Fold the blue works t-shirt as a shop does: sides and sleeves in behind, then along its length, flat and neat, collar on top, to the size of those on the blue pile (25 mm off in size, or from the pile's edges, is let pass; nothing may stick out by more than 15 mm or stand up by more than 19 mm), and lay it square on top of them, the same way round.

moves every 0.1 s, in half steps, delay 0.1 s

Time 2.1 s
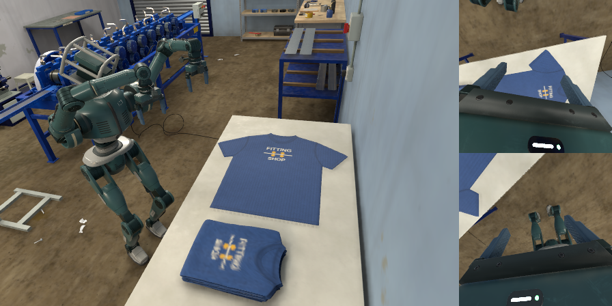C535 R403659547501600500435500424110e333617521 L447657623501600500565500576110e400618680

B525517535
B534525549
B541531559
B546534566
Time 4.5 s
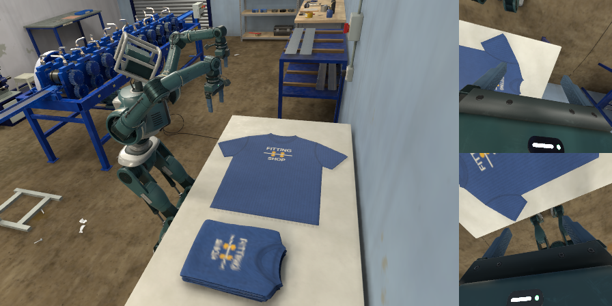C535 R472668581501600500454500411099e417619531 L479657681501600500528500596110e413618713

R507544439500528500497e489506462
R508544437500528500500
R509546436500530500495
R512550432500532500500
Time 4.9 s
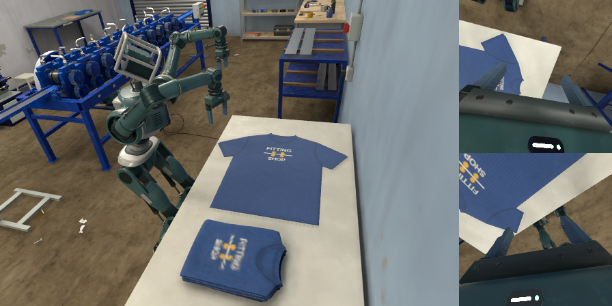C535 R474678567501600500436501423092e415621521 L479657681501600500528500596110e413618713

R510550430500532500496
R510550430500532500500
R510552430500534500496e491516470
R509554428498534501500e491516472
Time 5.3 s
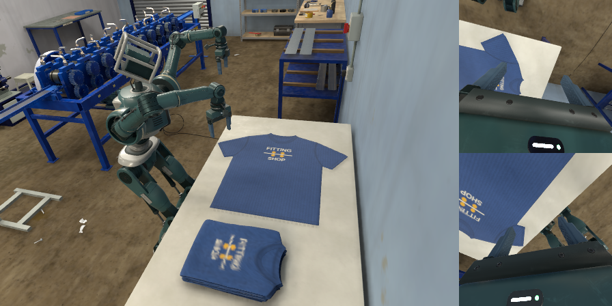C535 R477689552501600500419501441083e413625512 L479657681501600500528500596110e413618713

R511552427498534501496
R511552427500534500500e496538459
R511552427500534500496e496540459
R511552427500532500500e497542463
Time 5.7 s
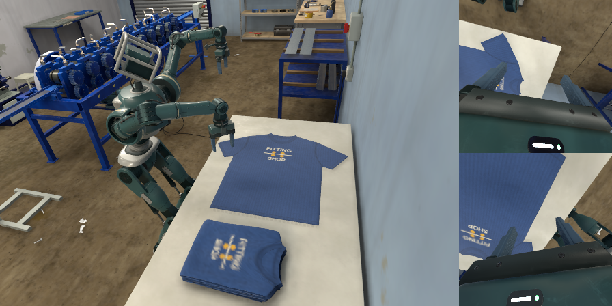C535 R479701536500600500406500465075e412631505 L479657681501600500528500596110e413618713

R510552430500532500497e496544466
R510550433500532500500e495538472
R510548433499530498496e498536475
R509546436499530498500e497536478
